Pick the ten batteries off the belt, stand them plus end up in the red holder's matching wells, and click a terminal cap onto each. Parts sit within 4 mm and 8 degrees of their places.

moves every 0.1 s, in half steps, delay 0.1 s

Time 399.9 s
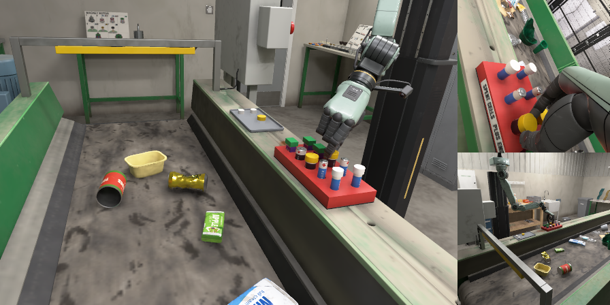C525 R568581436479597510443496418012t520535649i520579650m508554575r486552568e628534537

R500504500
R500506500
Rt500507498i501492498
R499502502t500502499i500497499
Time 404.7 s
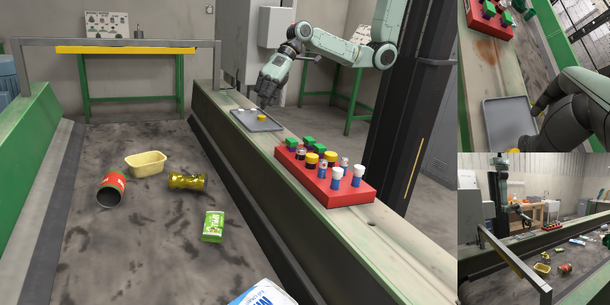C525 R537580531479597511447498415021t520528649i520585650m508552590r486548580e645540569

R492526543501504503500
R496528528503502504500
R498528512
R499522506
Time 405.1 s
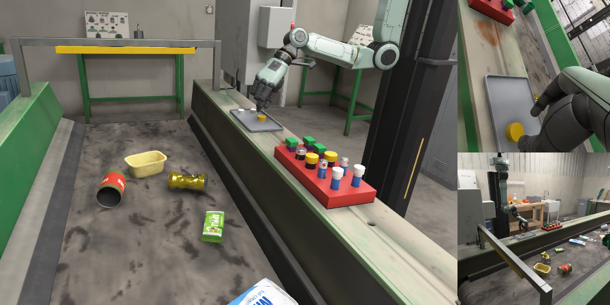C525 R536586537477597512446497416021t520528649i520585650m508552590r486548580e647540569

R499512502
R500506500
hold
hold
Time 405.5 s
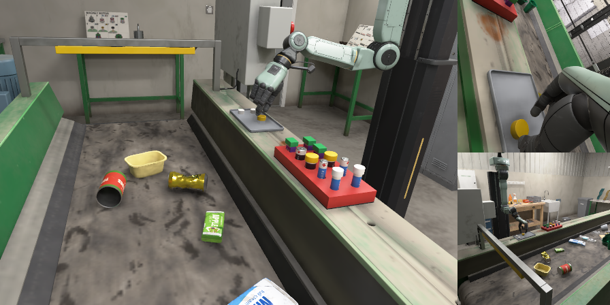C525 R536588538477597512446498416021t520528649i520585650m508552590r486548580e647540569

hold
R502504501
R503510502
R503512502
R502514501
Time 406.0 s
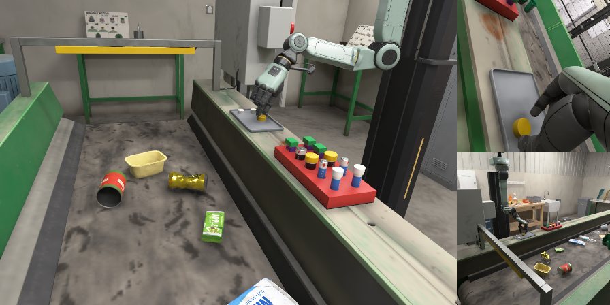C525 R536590538477597512446497416021t520528649i520585650m508552590r486548580e647540569

R502514501
R500510500
R500506500
R500504500
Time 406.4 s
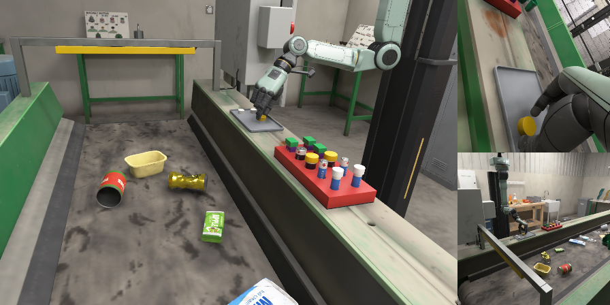C525 R537592538477597512446498416021t520528649i520585650m508552590r486548580e648540569

hold
R500502500
Rt500501500i500498500
Rt500504500i501495500
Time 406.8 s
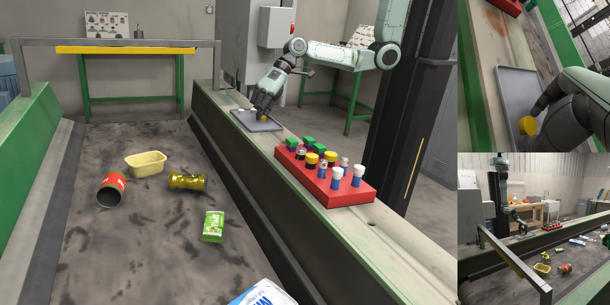C525 R536593538477597512446497416020t520529649i520584650m508552590r486548580e648540569

Ri501494500
Rt499504500i500494500
Rt499504500i500495500
Rt500503499i500496499
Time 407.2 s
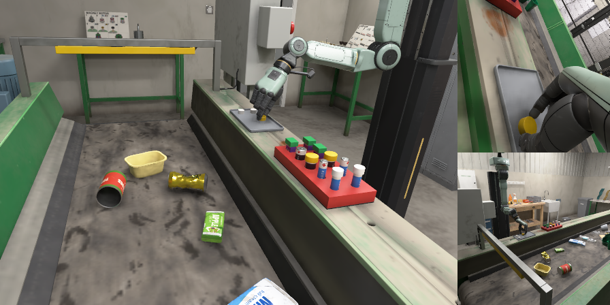C525 R536593538477597512446497416015t519532649i520579651m508552590r486548580e648540569

Rt501509498i501491497m500500497r500501497
Rt502514496i502486495m500500496r500500496
Rt502515496i502486496
Rt502516496m500500496r500500497
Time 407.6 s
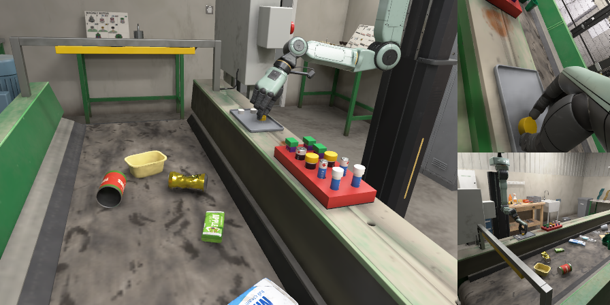C525 R536593538477597512446497416013t519533648i521578650m508552586r486548576e648540569

Rm500500496r500500497
Ri502486496m500500496r500500497
Rm500500496r500501497
Rt501511497i501489497m500500498
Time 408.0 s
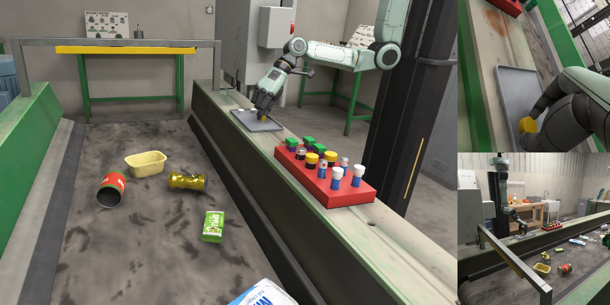C525 R537593538477597512446497416013t520533648i521578650m508553581r486549572e648540569

Rt500504499i500496499m500500501r500500501
Rt500499500i500501500m500500503r500499502
Rm500500502
Rt500499500
Rt500499500i500501500
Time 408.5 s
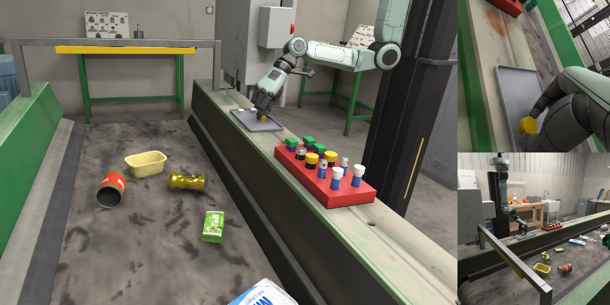C525 R536593538477597512446497416016t519531648i520580650m508552583r486548573e648540569

Rt500499500
R500502500
R499506502t500501500i500499500m500500507r500500506
Rt500504500i500496500
hold
Rt501501500i500498500
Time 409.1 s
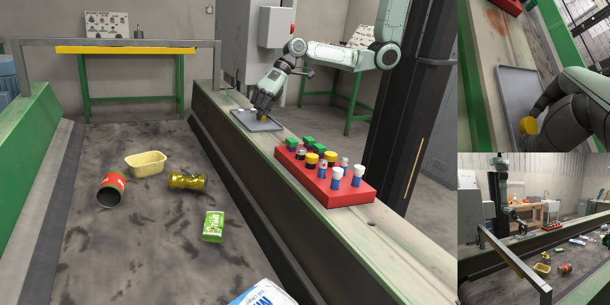C525 R536593538477597512446498416015t519532648i520580650m508552589r486548579e648540569

Rt501507498i501493498m500500498r500500499
Rt502513497i502488496m500500496r500500496
Rt502515496i502486496
R500502500t502515496m500500496r500500496
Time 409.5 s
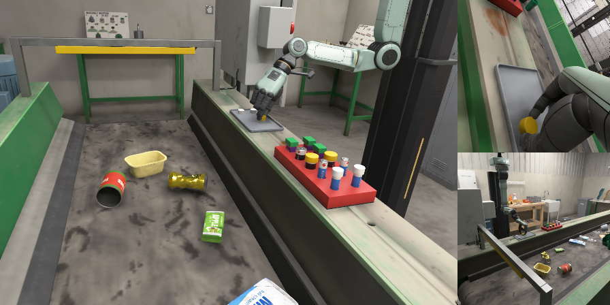C525 R536593538477597512446498416013t519533648i521578649m508552586r486548576e648540569

R500498500m500500496r500500497
R501494498t502512497i502489497m500500496r500501497
R501486498t501507499i501493499m500500496r500501497
R502478497t501505499i500495499m500500496r500501497
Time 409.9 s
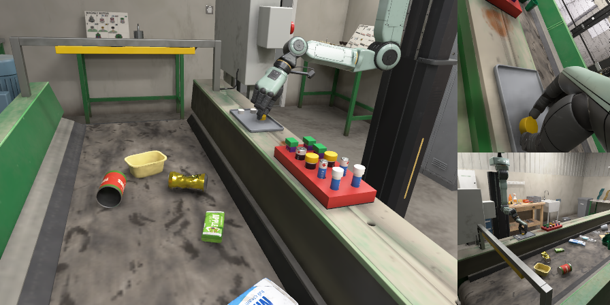C525 R537592538477597512446498416013t519533648i521578650m508553581r486549572e648540569

R500472488m500500496r500501497
R498470478498500499500m500501497
R498466462498498499500r500501498
R500464447497496501500
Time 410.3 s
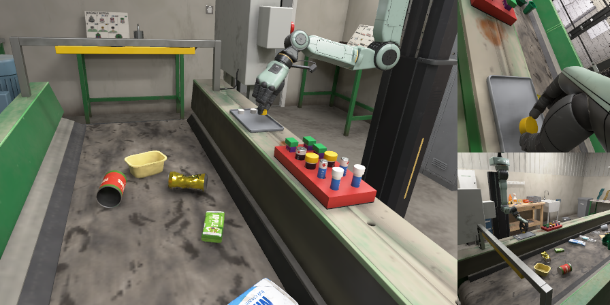C525 R537585533477597511447497415014t519533648i520579650m508553577r486550569e646540570

R502466435496496500500
R504468427495496497500
R503468424497496498500
R504470420497496498500
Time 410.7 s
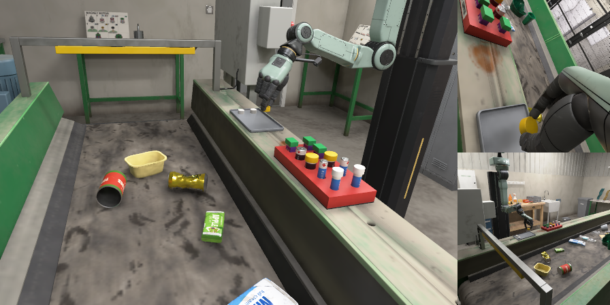C525 R537577517477597508449495414014t519533648i520579650m508554577r486551568e641541569

R507476417t501507499i501493498r500501500
R508478415495498497500t501506499i501494498
R508480415t501508498i501493498
R507482417497498498500t501509498i501492498
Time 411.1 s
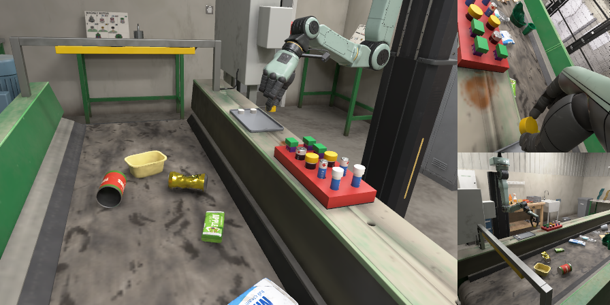C525 R539572498479598506450495413014t519533648i520579649m508554577r486552568e634540564

R509484418497500496500t501511498i501490498
R512484417t501512497i502488497m500500499r500500499
R515484417497500498500t501513497i502487497
R516484415496502500500t501514496i502486496
